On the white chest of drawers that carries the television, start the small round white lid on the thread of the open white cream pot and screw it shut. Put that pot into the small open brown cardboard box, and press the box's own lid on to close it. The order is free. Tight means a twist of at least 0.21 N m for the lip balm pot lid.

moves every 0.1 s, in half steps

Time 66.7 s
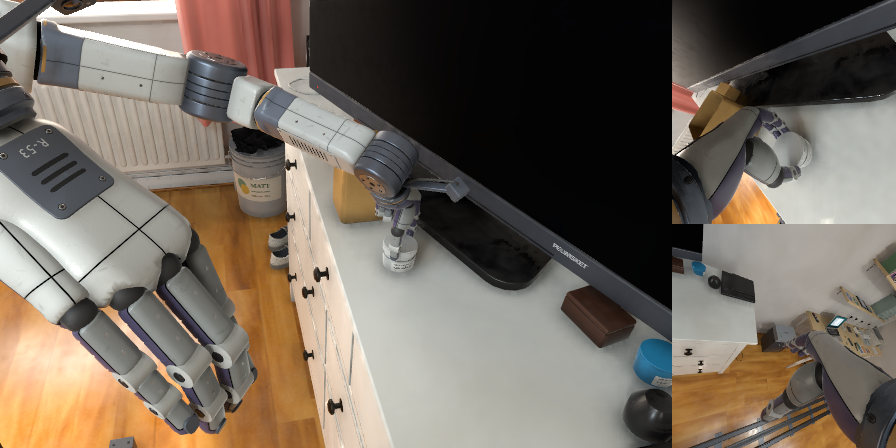C537 R473562304500600500592500462096t515488623i521606624m504606625r487607622l472604602e396554264 L531646432498600495464495407052t516488624i524420625m506421625r490457556l478458551e452588457

L497508494514500495500
L499508499
L501510504
L503512506
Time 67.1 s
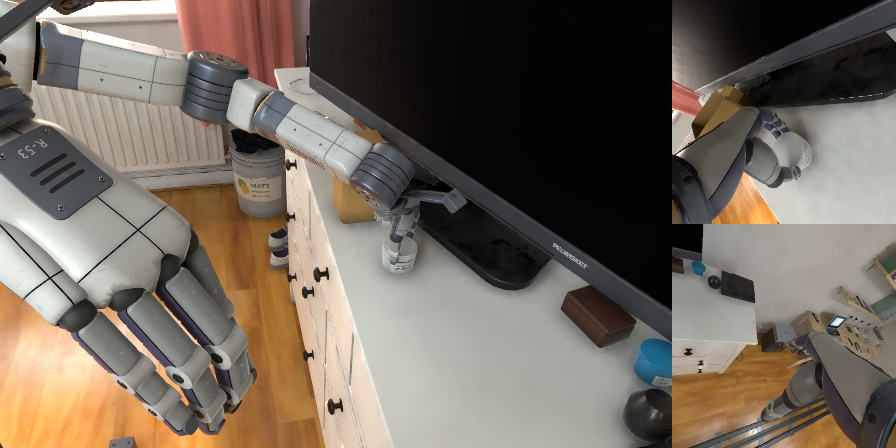C537 R473562304500600500592500462096t515488623i521606624m504606625r487607622l472604602e396554264 L531647432500600500464500407052t516488624i524421625m506421625r490457556l478458551e453587455

L501512504
hold
hold
hold
L500512503
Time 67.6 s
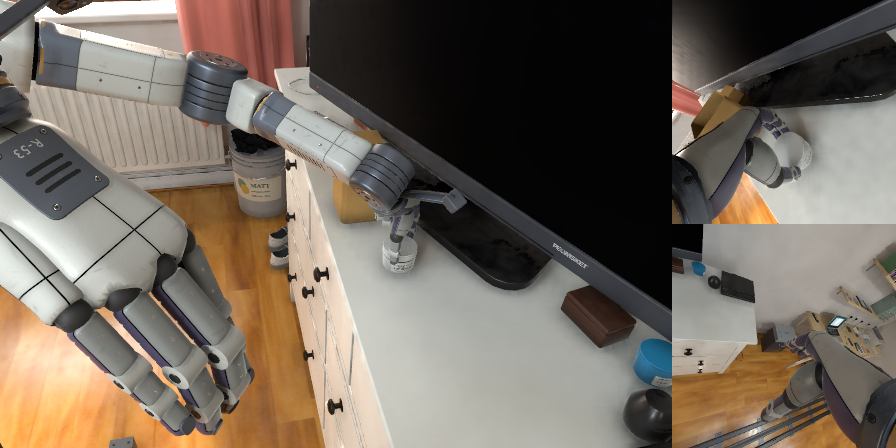C537 R473562304500600500592500462096t515488623i521606624m504606625r487607622l472604602e396554264 L531647432501600500464500407052t516488624i524421625m506422625r490457556l478458551e453588455

L500514503499504501500
L501516501499526501500
L501516501500552503500
L500516503500580503500
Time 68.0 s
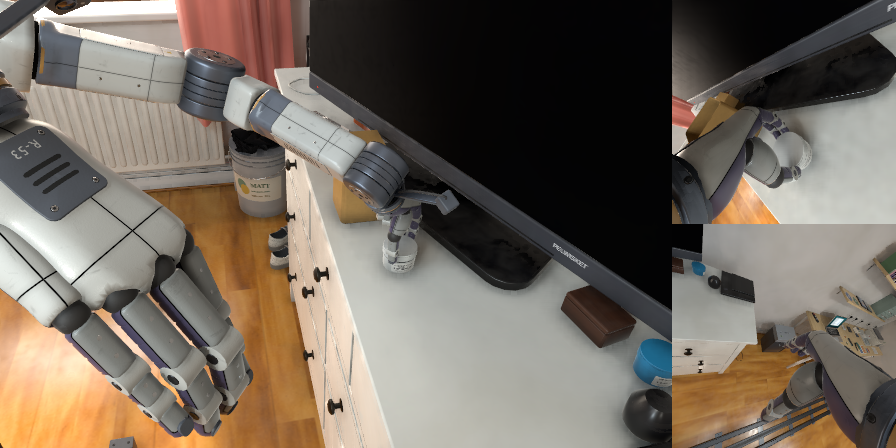C537 R472562304500600500592500462096t515488623i521606624m504606625r487607622l472604602e396554264 L531647432501600500451500413052t516488624i524421625m506422625r490457556l478458551e451587459

L500516503500600503500
L500516503499608501500
L499518501499612501500t501458488
L499518501499612501500
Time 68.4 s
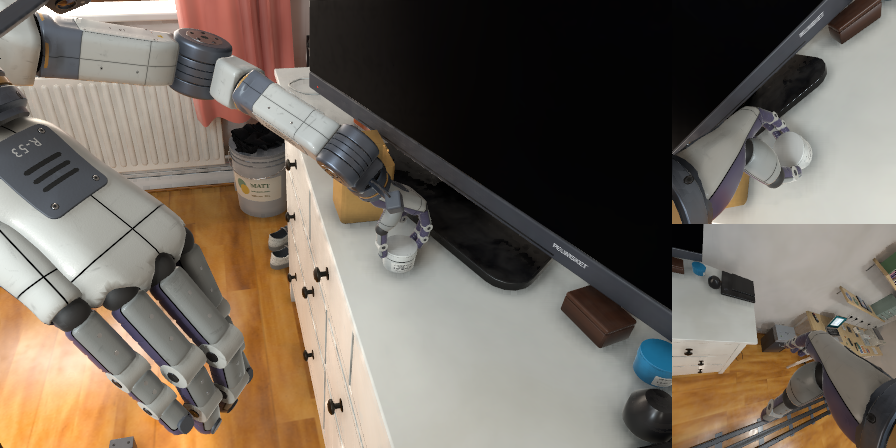C537 R472561304500600500592500462096t515488623i521606624m504606625r487607622l472604602e396554264 L531648433500600500408500461052t517488624i524421625m506422625r490457556l478458551e444584475

L496518501500612503500
L496518501500610503500
L496516501497604503500
L499516501491596505500
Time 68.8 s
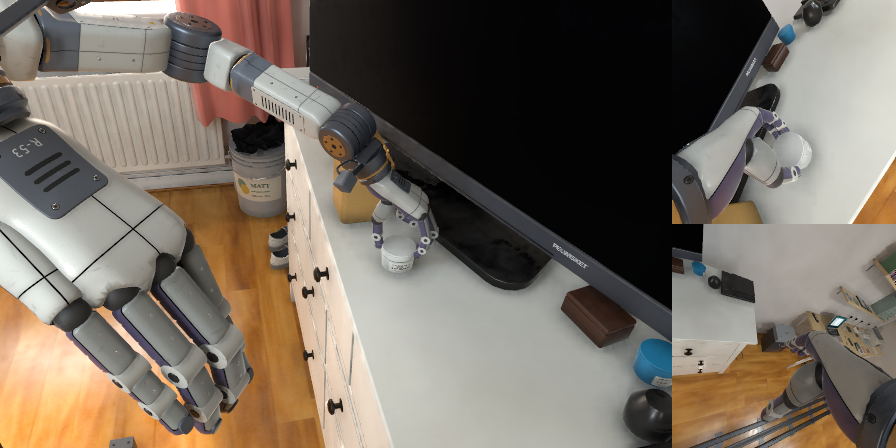C537 R472562304500600500592500462096t515488623i521606624m504606625r487607622l472604602e396554264 L531648432500600500405500531052t515488624i524421625m506421625r490457556l478458551e439581482

L499516501490594507500
L499518501497606506500
L498520504504624496500
L501518504506626492500
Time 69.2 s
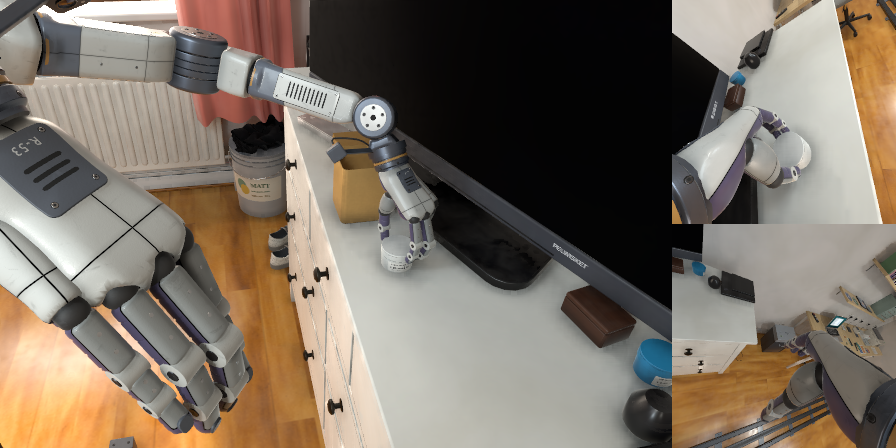C537 R472561304500600500592500462096t515488623i521606624m504606625r487607622l472604602e396554264 L531648432497600498436500577052t515488624i524421625m506422625r490457556l478458551e444585474

L500518503503590494500
L499518501500544500500
hold
hold
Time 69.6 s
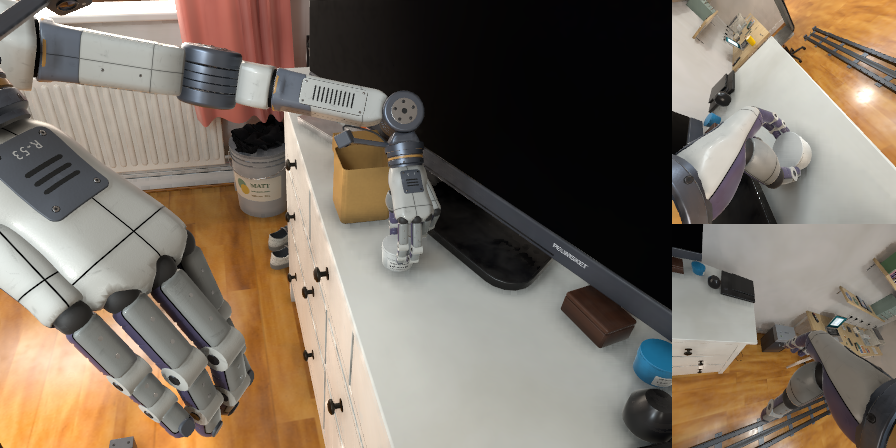C537 R473562304500600500592500462096t515488623i521606624m504606625r487607622l472604602e396554264 L531648432501600499481501598052t515488624i524421625m506422625r490457556l478458551e451586462

hold
L501508501t501474495i498513498m500513497
L501500501t501496500i500502500m500502500
L503496503501502501500t500502500i500498500m500498500
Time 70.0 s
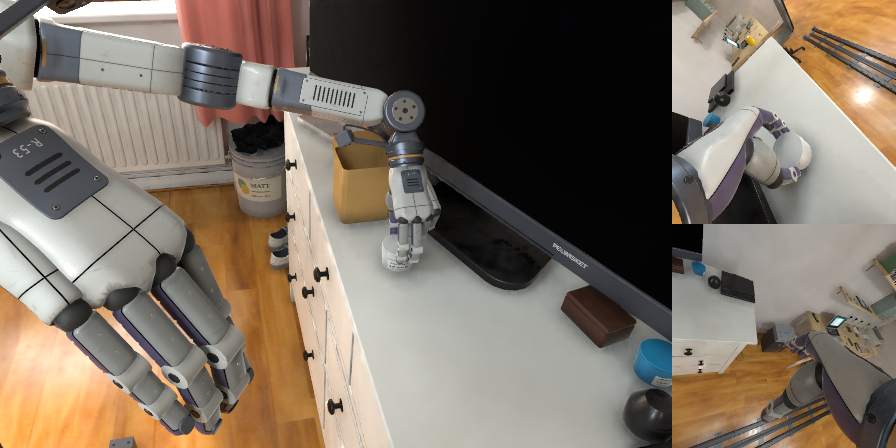C537 R473562304500600500592500462096t515488623i521606624m504606625r487607622l472604602e396554264 L531648432500600499481501598053t514490624i524421625m506422625r490457556l478458551e451585462

L503490503501500501500t500503500i500496500m500496500
L501476501501488499500t500507500i500492500m500492500r500501502l500501501
L499460501501476499500t501510500i500487500m500488500r500503503l500500503
L497466503500478500500t501506500i500492500m500492500r500502506l500501504
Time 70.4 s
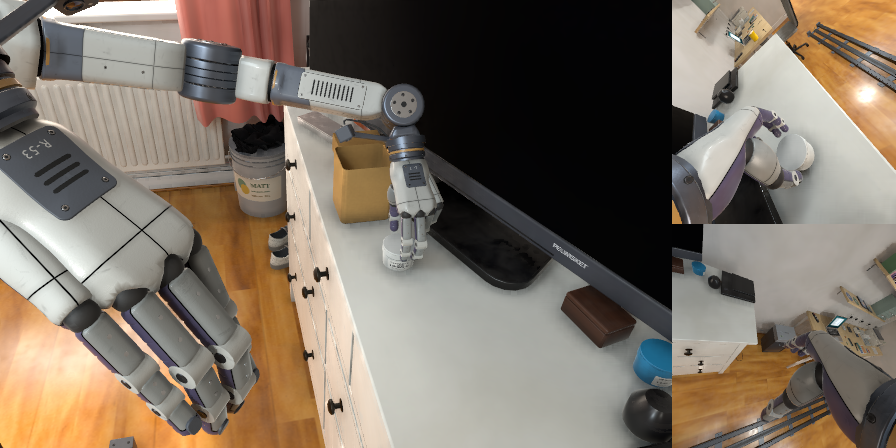C537 R473562304500600500592500462096t515488623i521606624m504606625r487607622l472604602e396554264 L531644433500600501475499597069t515497624i524412625m506413625r490459557l478459552e449584467

Lt500501500i500497500r500501504l501503504
Lt500498500r500500503l501502505
Lt500498500r500499504l501500503
L501502499r500500504l500499503
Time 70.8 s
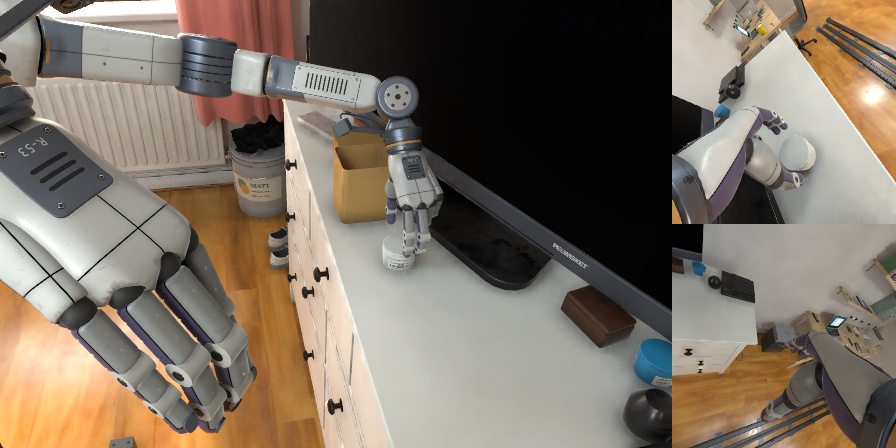C537 R473562304500600500592500462096t515488623i521606624m504606625r487607622l472604602e396554264 L531642433500600500470500595074t515498624i524409625m506409625r490460562l478461557e448584469

Lt500499500r500499503l500500502
Lr500500502
L499500501
L499500501l501500500
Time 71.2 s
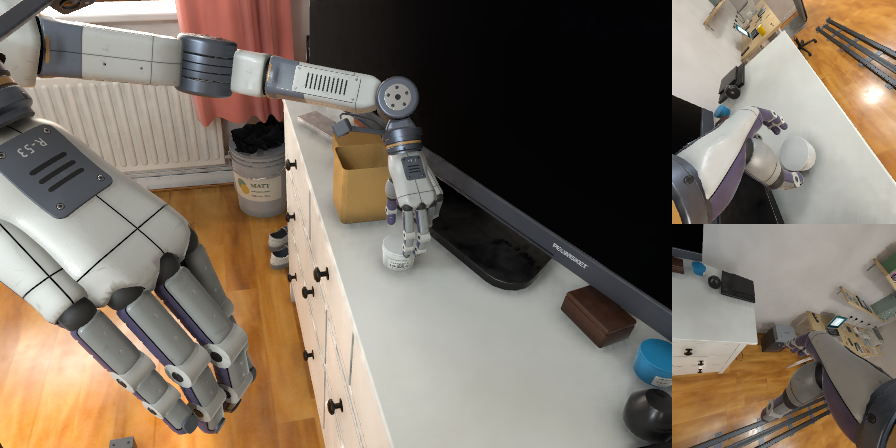C537 R473562304500600500592500462096t515488623i521606624m504606625r487607622l472604602e396554264 L531642433500600500470500595073t515497624i524409625m506409625r490459566l478461559e448584469

hold
hold
hold
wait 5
L501500499
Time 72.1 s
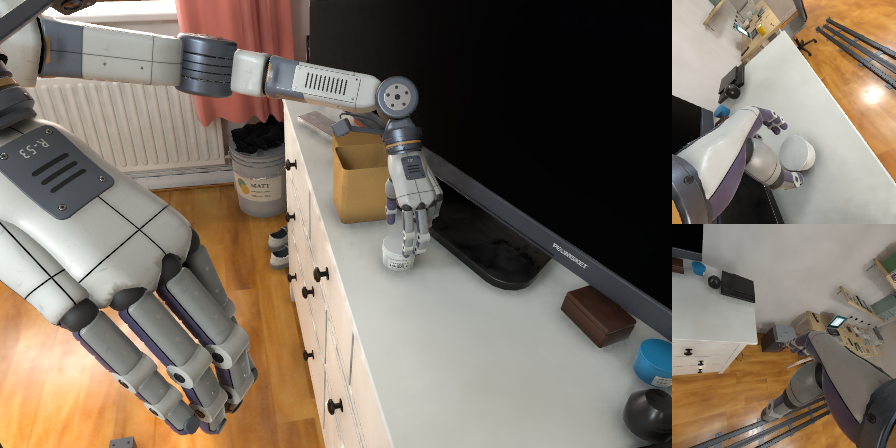C537 R473562304500600500592500462096t515488623i521606624m504606625r487607622l472604602e396554264 L531642433500600500470500595073t515497624i524409625m506409625r490460566l479461559e448584469

hold
hold
hold
L501502501503470500500t500494500i500506500m500506500
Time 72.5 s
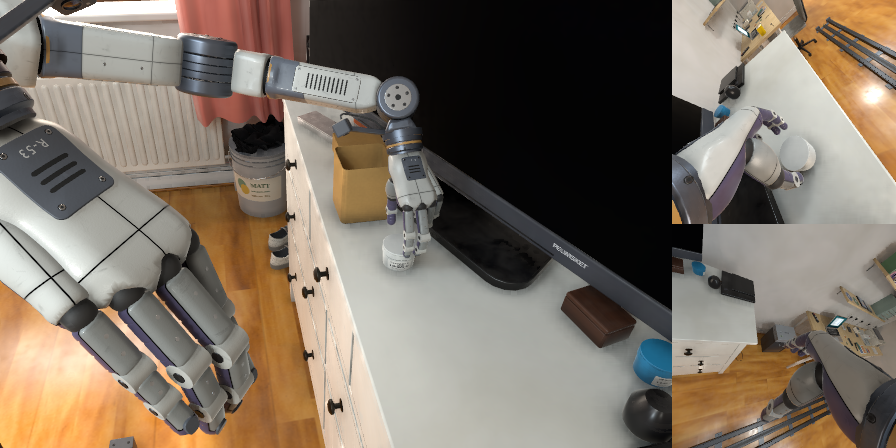C537 R473562304500600500592500462096t515488623i521606624m504606625r487607622l472604602e396554264 L531642433500600500470500595073t515497624i524409625m506409625r490460566l479461559e448584469

L501500501503438500500t500487500i500512500m500512500e464488561
L499500501501418499500i500512500m500512500
L497498500499418499500t500489500i500512500m500512500
L499500499499418499500t500497500i499502500m500502500
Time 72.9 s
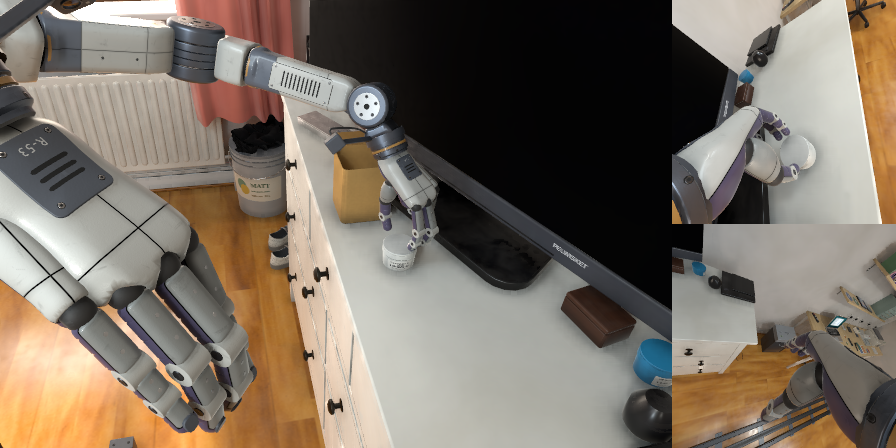C537 R473562304500600500592500462096t515488623i521606624m504606625r487607622l472604602e396554264 L531642433499600501427499568044t515483624i524424625m506424625r490460566l479461559e441581479

L500500497499418499500t501484498i499508499m500507498r500500498l500500498
L500502497500420500500t500497500i500502500m500502500r500501500l500501500
L500500497500418500500t500498500i500502500m500502500
L500500500501410499500t500488498i499508499m500508499r500500499l500500499
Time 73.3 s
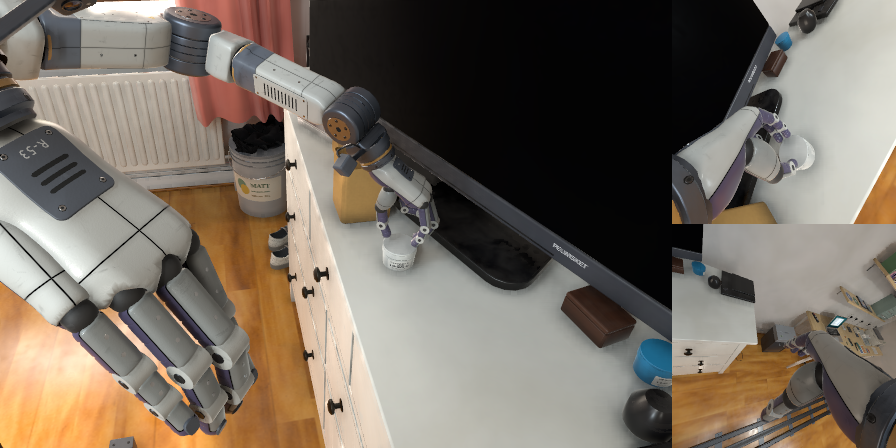C537 R473562304500600500592500462096t515488623i521606624m504606625r487607622l472604602e396554264 L531642433498600501404498529036t515477624i524427625m506427625r490460565l479461559e439579483

L501498499500404497500t500502500i500500501m500500501r500499501l500500501
L501500499500394497500i500499500
L503502500501386499500m500496501
L503504500503380500500
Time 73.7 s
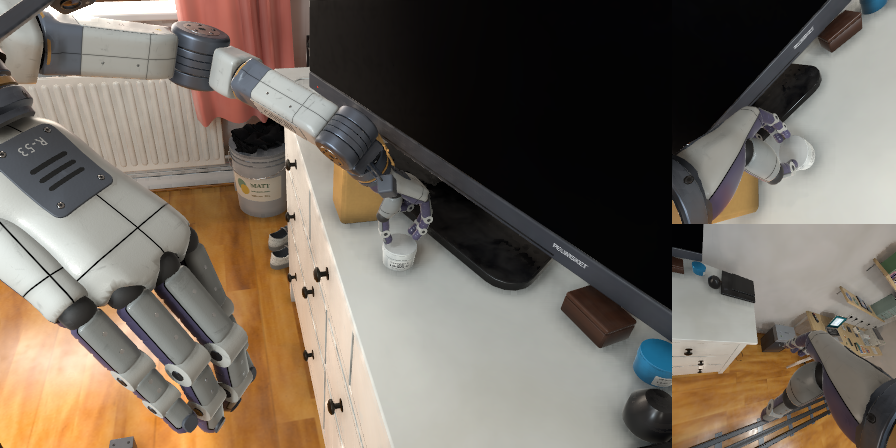C537 R473562304500600500592500462096t515488623i521606624m504606625r487607622l472604602e396554264 L531642433500600500407500463036t515478624i523428625m506427626r490460566l478461560e443583476

L503504500503378500500
L500504500503380500500
L499504499501378499500e550512377
L497504500501388501500
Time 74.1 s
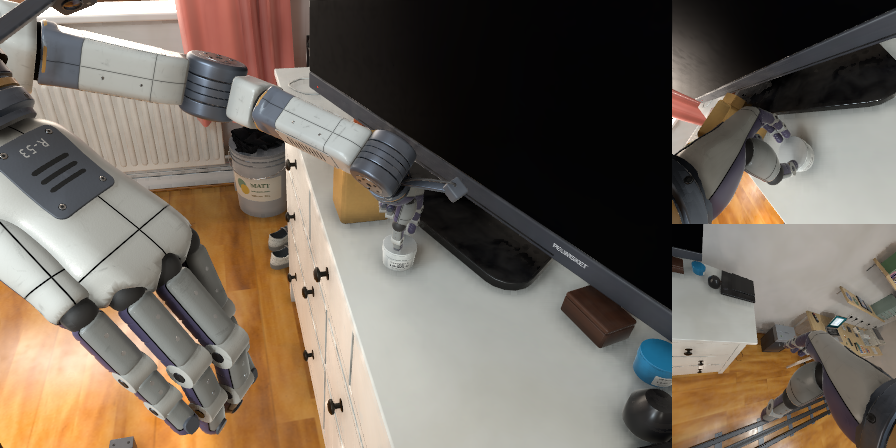C537 R473562304500600500592500462096t515488623i521606624m504606625r487607622l472604602e396554264 L532642433501600501469501405037t515479624i523427625m506427625r490459566l478461560e452588457

L499502499501400501500
L497508500501432501500
L497514497501466501500
L496522501
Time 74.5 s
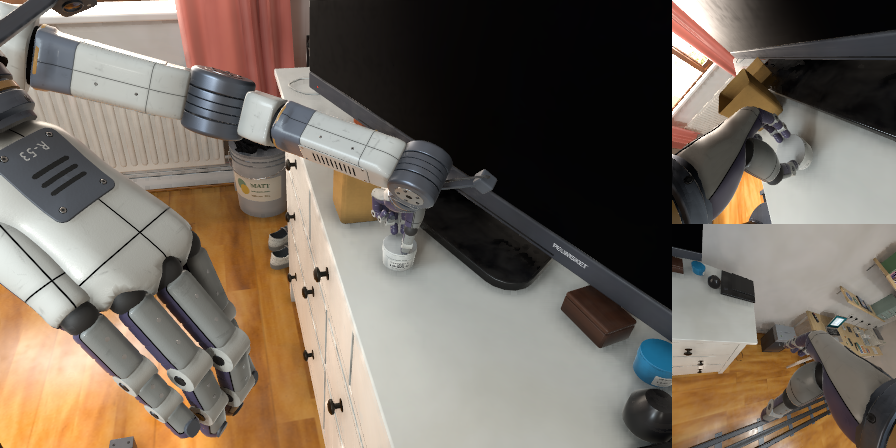C537 R473562304500600500592500462096t515488623i521606624m504606625r487607622l472604602e396554264 L532644433500600501508501400037t515479624i523427625m506427625r490459566l478461560e457587440

L499524501
L499524501
Li500499501
Li500498501
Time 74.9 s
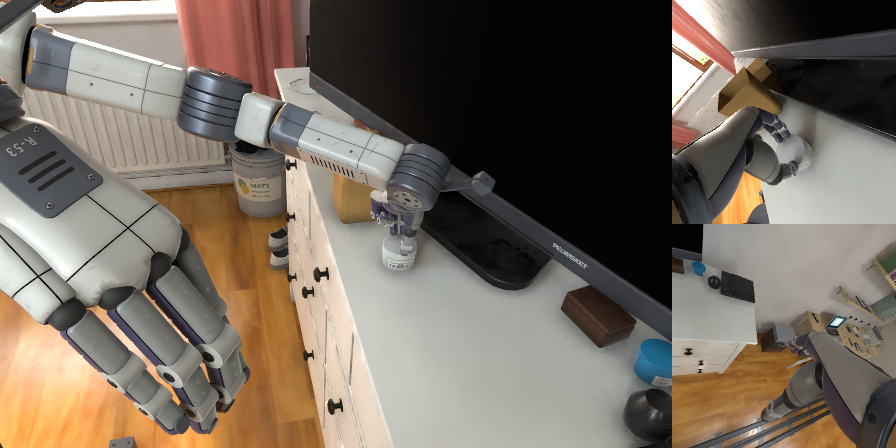C537 R472561304500600500592500462096t515488623i521606624m504606625r487607622l472604602e396554264 L531644433501600502508502400037t515480624i523428625m506428625r490459566l478461560e458587438

Lt499499501m500498501
hold
L499524501497508503500i501498501
L500530503497530503500i501498501m501498501
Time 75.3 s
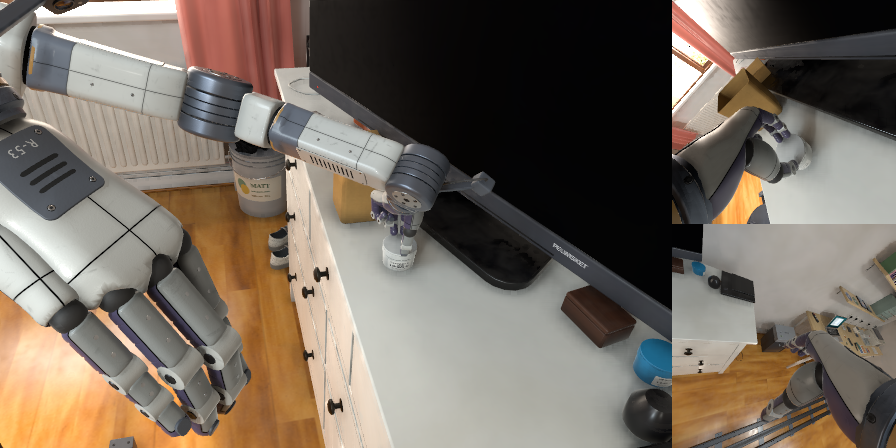C537 R472562304500600500592500462096t515488623i521606624m504606625r487607622l472604602e396554264 L531644433501600502505502400037t515479625i524428625m506427625r490459566l478461560e457587439

L500536503498556504500t499500500
L500542503498584504500
L501546504498600507500i500497501
L501550504498608507500
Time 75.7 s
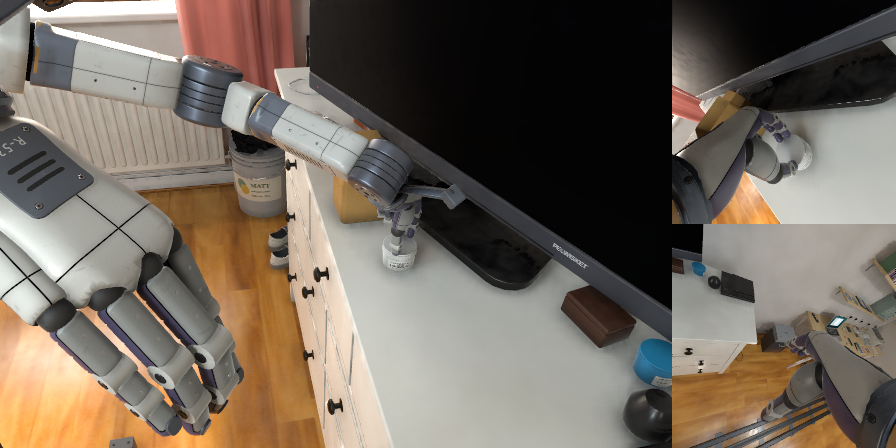C537 R471561304501600500592499462096t515488623i521606624m504606625r487607622l472604602e396554264 L531645433502600502454503411037t514480625i524428625m507427625r490459566l478461560e453589455

L501554504500612508500m500499502
L500556503500612508500m500498502
L500558503500612508500t501499500i501495501
L498560504500612508500
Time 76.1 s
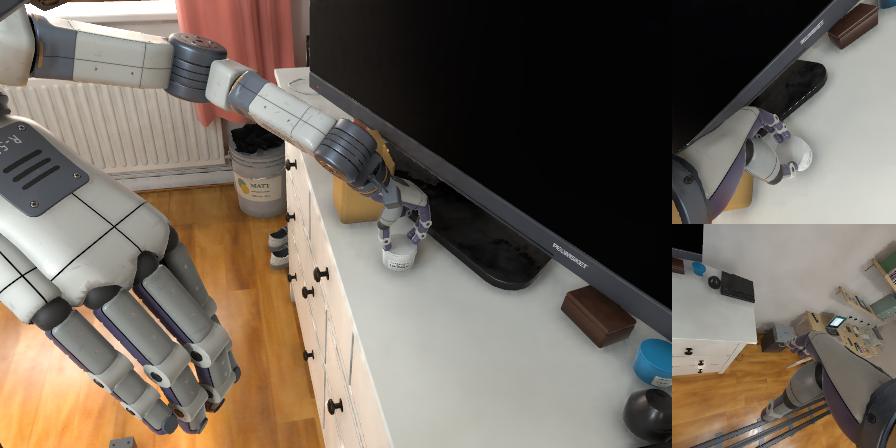C537 R471561304501600500592499462096t515488623i521606624m504606625r487607622l472604602e396554264 L531645433502600501407503463037t514481624i523430625m506429625r490459566l478461560e444587472

L500562506501612510500i502494501m500496502
L500564506501608510500i502493501
L500564506503598509500t502497500
L500564506503590509500i502492501m500495502
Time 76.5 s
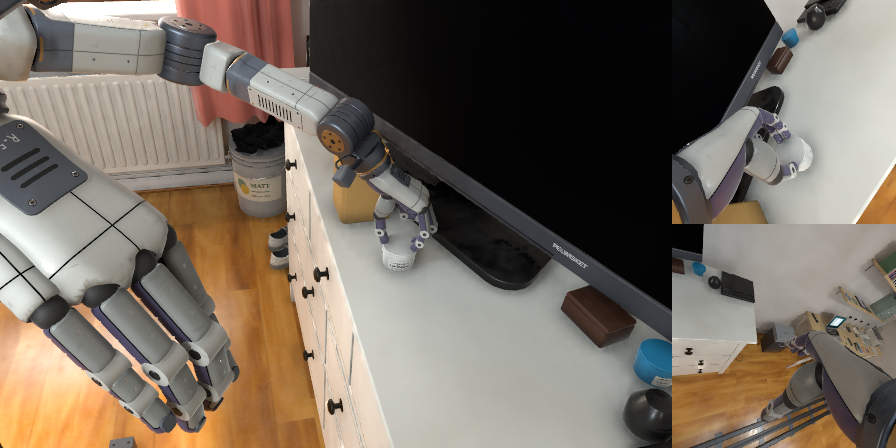C537 R470561304501600500592499462096t515488623i521606624m504606625r487607622l472604602e396554264 L531645433502600500404502529037t515481624i524429625m506429625r490459566l478461560e439583481

L501564507504580507500m500494503
L501564504504580507500t500496500i502492502
L501564504504580507500m500493503
L498566504504582507500t497496500m500493503
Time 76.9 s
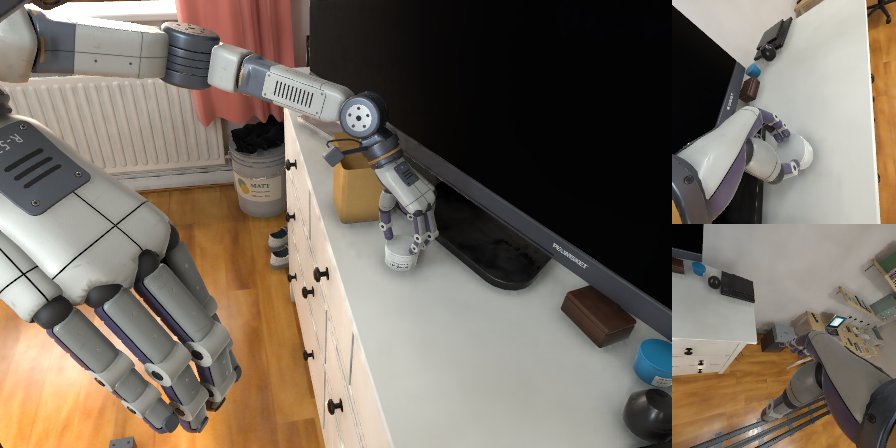C537 R471561304501600500592499462096t515488623i521606624m504606625r487607622l472604602e396554264 L532645433503600500425502566038t518480624i524426625m506428625r490459566l478461560e441584479

L497566503505580509500
L494566503507582507500t496498500
L493566501508580509500t495499500m501496502
L493566501508576509500t495500500i502498501
